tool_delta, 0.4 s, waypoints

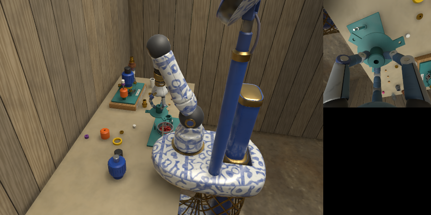R 9 815 1172, -1 100 -1, -51 0 86, 33, tips 0 -27 146, 20 12 146, -19 11 146. Base. Camera 1042, 2 57 82, 100 -3 0

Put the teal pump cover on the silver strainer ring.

R446508563500499514485t500521490i478481485m522485486 B500500500
